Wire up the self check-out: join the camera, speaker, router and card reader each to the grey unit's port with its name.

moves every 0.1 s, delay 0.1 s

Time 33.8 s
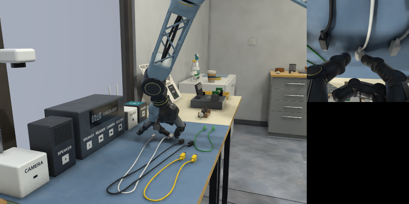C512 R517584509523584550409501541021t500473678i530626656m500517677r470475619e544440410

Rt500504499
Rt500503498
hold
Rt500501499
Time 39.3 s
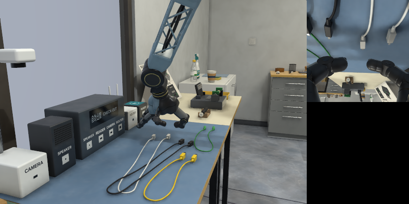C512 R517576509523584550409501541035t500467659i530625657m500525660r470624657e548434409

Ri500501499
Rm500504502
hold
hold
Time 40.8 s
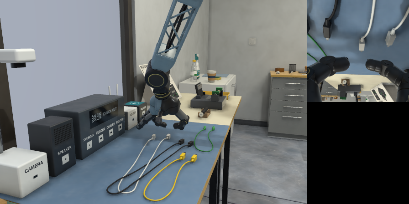C512 R517579510515586549405497532028t500473658i530623658m500523659r470621660e549432412

R501515506497488506500t500503499i500497503m500494498r500501499
R502513504498491505500t500499500i500501500m500500501r500503497
R501513501t500501500r500504496
R500512500m500503501
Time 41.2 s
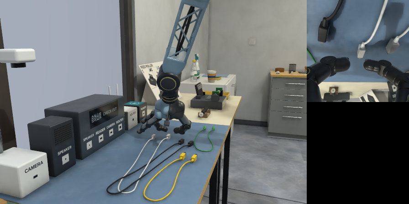C512 R517584512503588548402492520026t500473658i530624657m500522660r470621660e550431418

R500509500
R501505499
R502501499
R503499499
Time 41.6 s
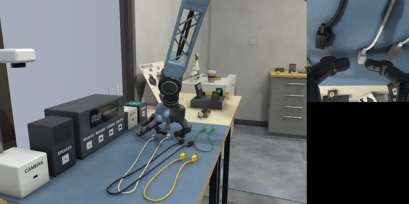C512 R518587511503588548402492520027t500474658i530625657m500523660r470621660e549433418

R504498499
R505498498
R504499498
R504499498
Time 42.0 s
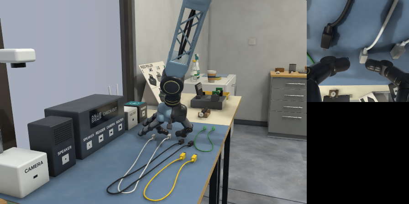C512 R519586511502588548402492520027t500474658i530625657m500523660r470621660e550432418

R504499499
R504499499
R504500499
R504500498
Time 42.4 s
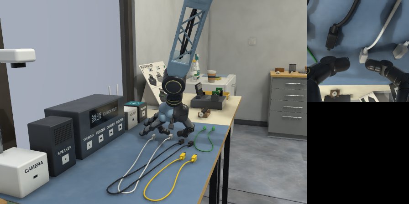C512 R521586510502588548402492520027t500474658i530625657m500523660r470621660e550431418

R504501498
R504501499
R504502499
R504502499
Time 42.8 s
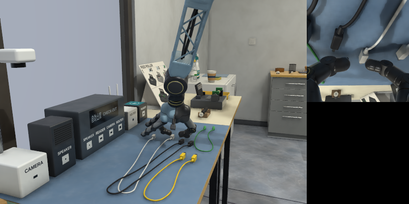C512 R522587510503588548402492520027t500474658i530625657m500523660r470621660e550431417

R503502499
R503502499
R502500499
R500498500m500500501
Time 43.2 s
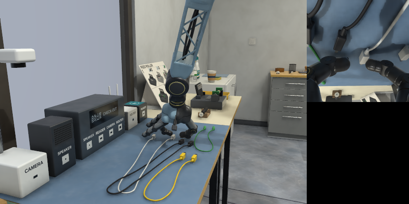C512 R523587509502588548402492520027t500474658i530625657m500524660r470621660e550431417

R497497501
R496498502
R494499502
R492499503
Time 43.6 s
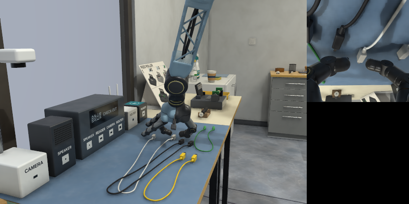C512 R522586510503588548402492520027t500474658i530625657m500524660r470621660e550431417

R492499503
R495500502
R497500501
hold
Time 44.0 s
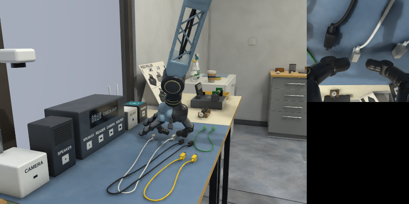C512 R520586511503588548402492520027t500474658i530625657m500524660r470621660e550432418

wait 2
R499499499
R498498498500501500500
R497497497500502500500
R496496496500503500500
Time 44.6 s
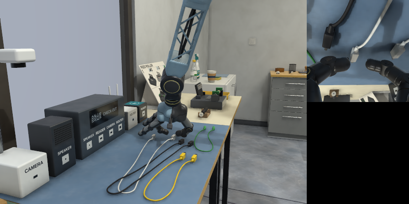C512 R519586510503588548403492521027t500474658i530625657m500524660r470621660e550431417

R495495496500503500500
R496495496500503500500
R497497497500503500500
R498498498
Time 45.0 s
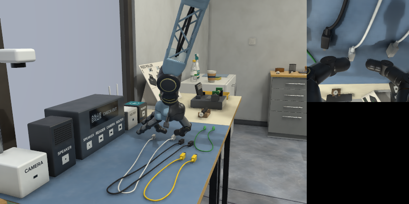C512 R517584509505588548404492525027t500474658i530625657m500524660r470621660e550431415

R498499499
R499499500
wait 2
Rt500504504
hold
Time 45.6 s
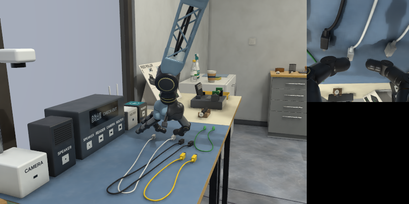C512 R517584508505588548404492526027t500474658i530625657m500524660r470621660e550431415

Rt500505504
Rt500504502
Rt500503502
hold
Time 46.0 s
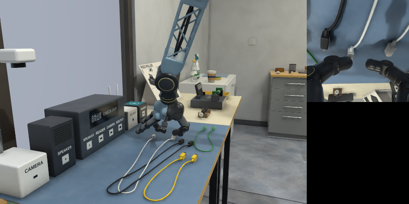C512 R517584508505588548404492526022t500479662i530625657m500524660r470621660e550431415

hold
Rt500500501
hold
Rt500500499
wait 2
R499500500t500499501
R499499501
R498499501
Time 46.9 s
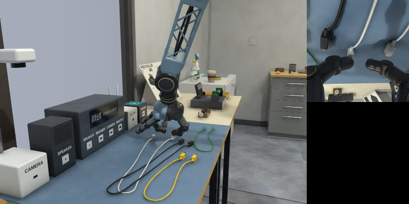C512 R516584508505588548404492526022t500480663i530625657m500524660r470621660e550431415

R498499501t500500501
R497499501
R497498502
R498497502
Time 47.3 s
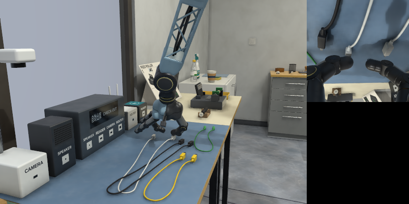C512 R515583509505588548404492526022t500479664i530625657m500524660r470621660e550431416

R498497501
R498497501
R497498501
R497498501
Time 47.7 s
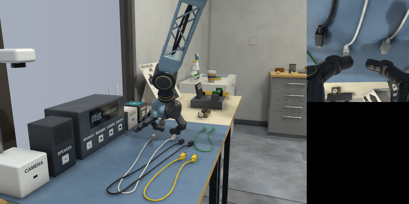C512 R514582509506588548404492526022t500479664i530625657m500524660r470621660e550431416

R497499501
R497499501
hold
hold
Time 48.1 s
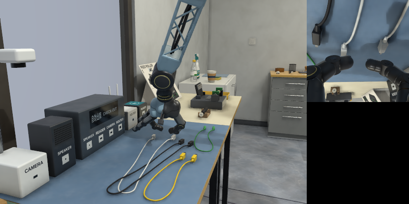C512 R513582510505588548404492526022t500479664i530625657m500524660r470621660e550431416

hold
R500498500
R500497500
R500496500
hold
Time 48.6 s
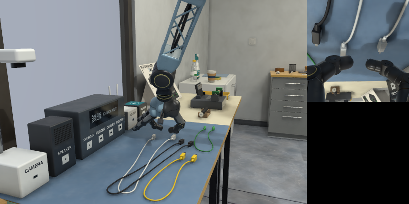C512 R513581510505588548404492526022t500479664i530625657m500524660r470621660e551430416

R500498500
hold
hold
hold
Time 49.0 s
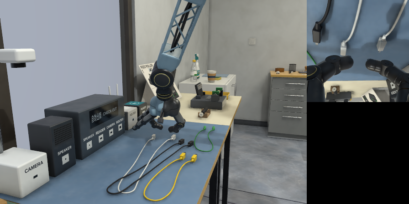C512 R513580510505588548404492526022t500479664i530625657m500524660r470621660e551430416

Rt500492502
Rt500490503
Rt500490503
Rt500491502
Rt500492501
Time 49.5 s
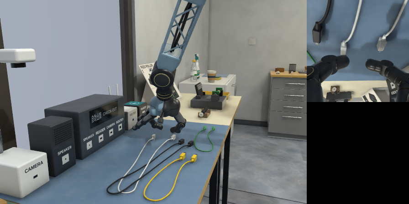C512 R513580510505588548404492526032t500469667i530625657m500524660r470621660e551430416

Rt500493500
Rt500494499
hold
Rt500498499
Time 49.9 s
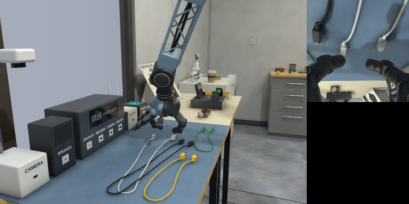C512 R513580510505588548404492526039t500463667i530625657m500524660r470621660e551430416

Rt500500499
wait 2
R501500500500501501500t500502492m500509500
R501500500500501502500t500499495m500512503
R502500500501502503500
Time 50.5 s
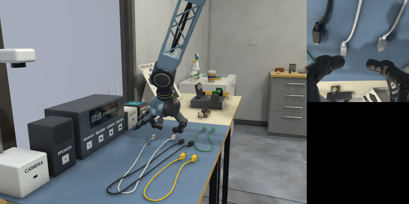C512 R513580510505588547404491527041t500464662i530625657m500528661r470621660e551430416

R503499500501502503500m500506502
R504499499501502503500
R504499499501503504500
R503500499501503504500
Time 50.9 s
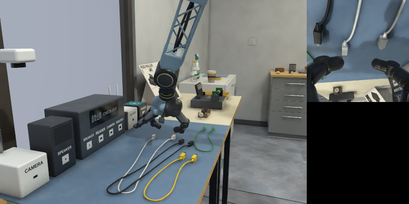C512 R515580510502587549406486530051t500462661i530625657m500536663r470621660e551429414

R503500498501502503500
R503500499501502502500
R503499500501501502500
hold
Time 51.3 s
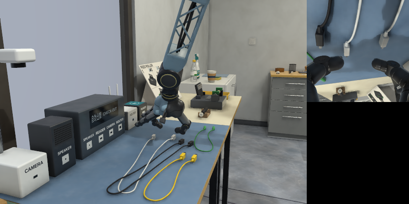C512 R516580509500587550407482532052t500462661i530625657m500536663r470621660e551429412

hold
hold
R499500500t500498502m500501502
R498500500t500495507m500505507
R497500501t500492512m500508512
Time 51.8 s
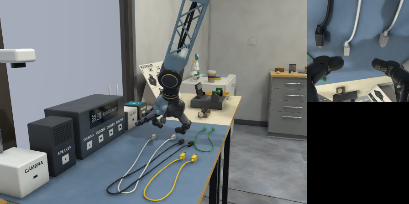C512 R516580509500587550407481532053t500461662i530625657m500537664r470621660e551429412

R496499501t500490512m500510512
R495499502t500489509m500510508
R495498502t500489504m500510503
R495499502t500489501m500510501
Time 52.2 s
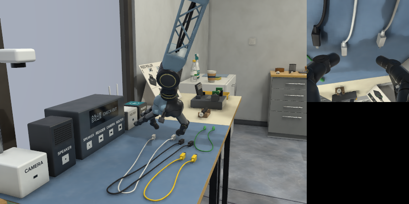C512 R514579510500587550407481532079t500448676i530625657m500550678r470621660e551429413

R495498502t500490499m500510500
R495499503t500493499
R495499503
R496499502
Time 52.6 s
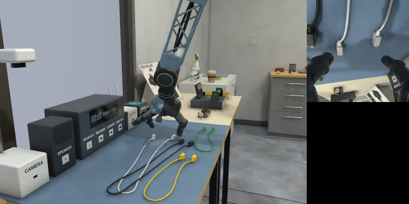C512 R512579511500587550407481532100t500437676i530625657m500560678r470622660e551430414

R496499501
R497499501
R497499502
hold
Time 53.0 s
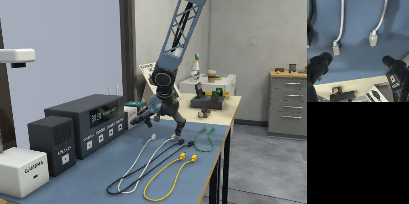C512 R510579511500587550407481532101t500436676i530625657m500561678r470622660e550430414

hold
hold
R500502499
R500504498
R499506498
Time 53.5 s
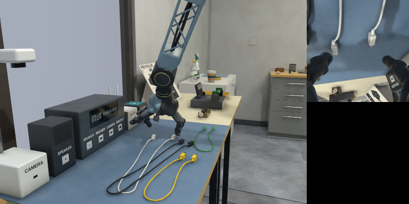C512 R510579511500587550407481532101t500436676i530625657m500561678r470622660e550431414

R499506499
R498504500
R497502501
R497500501
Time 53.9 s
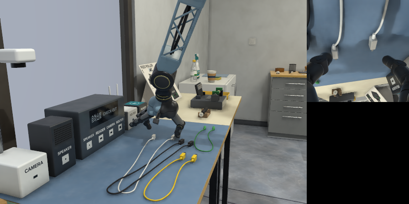C512 R509581511500587550407481532102t500436676i530625657m500561678r470622660e549432414

R497499501
R498497501
R498496501
R498497502
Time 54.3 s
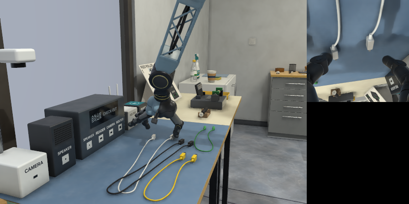C512 R508580512500587550407481532102t500436676i530625657m500561678r470622660e549432414

R497498502
R496499501
R497499501
R497499501
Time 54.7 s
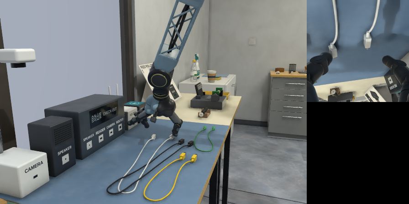C512 R507580512500587550407481532102t500436676i530625657m500561678r470622660e549432415

hold
hold
hold
R499500500
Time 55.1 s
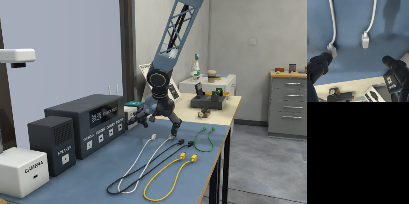C512 R506579512500587550407481532102t500436676i530625657m500561678r470622660e549432415

hold
R498500501
R498500501
R497501501
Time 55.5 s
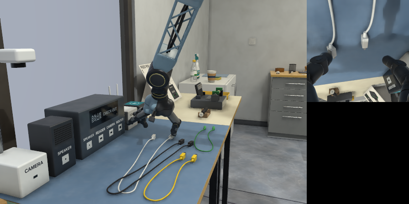C512 R506579513500587550407481532102t500436676i530625657m500561678r470622660e549432415

R497501501
R498501501
R498501502
R497501501
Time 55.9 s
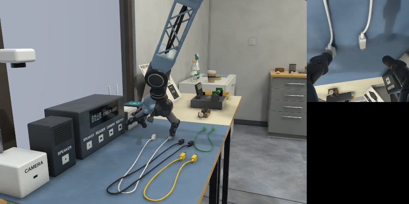C512 R505580513500587550407481532102t500436676i530625657m500561678r470622660e549433416

R497500501
R498500501
R498501502
R498501501
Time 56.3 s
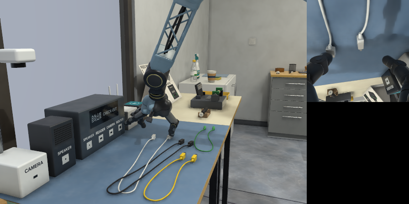C512 R504580513500587550407481532102t500436676i530625657m500561678r470622660e548434416

R498500501
hold
hold
Rt500500501
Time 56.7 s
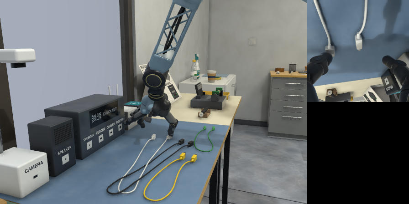C512 R503580514500587550407482532102t500436676i530625657m500561678r470622660e548434417

hold
hold
R500499500t500506500m500496500r500503497
R501498500t500510500m500493500
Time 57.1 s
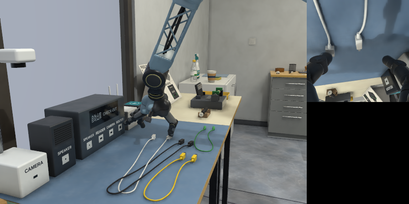C512 R503580514500587550407482532102t500436676i530625657m500561678r470622660e548434417

R502496499t500512499m500489500
R502495499t500509500m500489500
R502495499t500506500m500488495
R503497499t500504500m500488490
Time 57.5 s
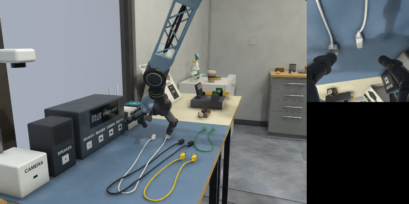C512 R503578513500587550407481532080t500447676i530625657m500549678r470621661e549432416

R504499499t500506496m500489485
R505500498t500509491m500490487
R505501498500501499500t500511487m500491492
R506502498499501498500t500511485m500490497
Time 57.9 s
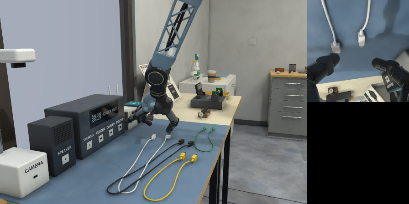C512 R505578513500587550407481532056t500455671i530625657m500534662r470621661e550432415

R507502498499500498500t500510489m500494499
R508502499499500498500t500507494m500494500
R508503498499500498500t500505498m500496500
R509505498499500498500t500504500
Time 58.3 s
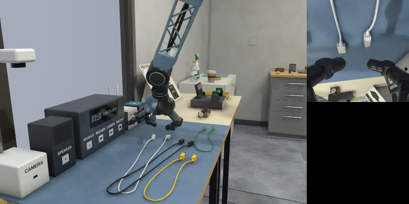C512 R508579512503587549407484533036t500467657i530625657m500526660r470621661e550431416

R510506498499500497500t500504501
R511506498499500497500t500505501
R510507498499500497500i500499501m500498499
R510508499499500497500t500505499i500496503m500494498r500501499
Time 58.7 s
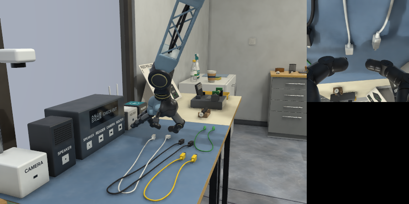C512 R512581511506588548406488533029t500472658i530625657m500524660r470621661e549432417

R508508499499500497500t500501500i500499500m500501500r500504496
R506506499i500501499m500502500
Rm500503501r500505496
R501500500
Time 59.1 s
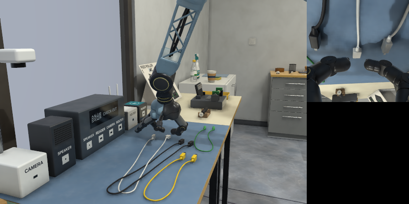C512 R515584511508588547406491533025t500474658i530623658m500523659r470620661e549433417

Rr500505496
Rr500502498
hold
Rr500501499
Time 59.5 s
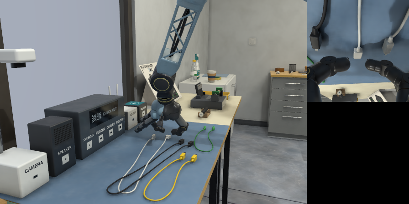C512 R515584511508588547406491533027t500474658i530625657m500524660r470623658e549433417

Rr500503497
Rt500501500m500499500r500502498
R500501500500499500500t500503499i500497503m500495498r500501499
R499502500500497500500t500501500i500499500m500499500r500502498
R499503500500496500500t500503499i500497503m500495498r500501499
R498503500500495500500t500500501i500501499m500501501r500504496
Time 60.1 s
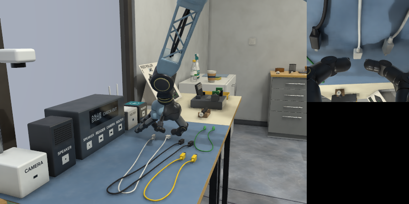C512 R515585511507588547405491530023t500475657i530623659m500521659r470621660e549433418

R498503500500495500500i500504496
R498503501500495500500i500504497
R499504501500496500500i500503497
R499504500i500502498
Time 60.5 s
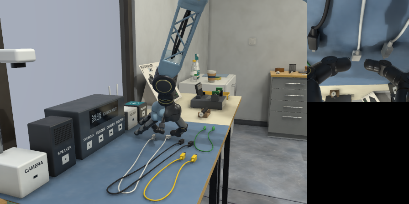C512 R514586511505588547403492525023t500476658i530623659m500521660r470621660e549433418

R499504500
R499503500
R500504500
R501504500
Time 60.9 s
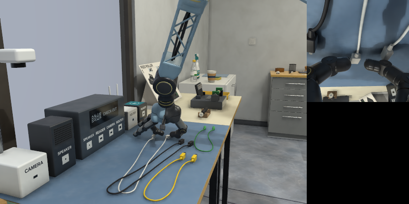C512 R514588511504588547403492523023t500475658i530625657m500522660r470621660e548435419

R501504500
R500503500
R500503500
R500504500
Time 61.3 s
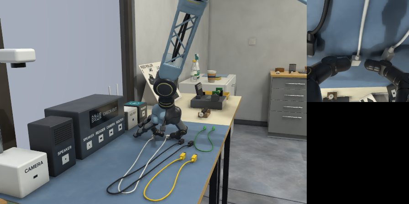C512 R514588511503588548403491523023t500475658i530625657m500522660r470621660e548435419

hold
Rm500501501
hold
hold
R500502500
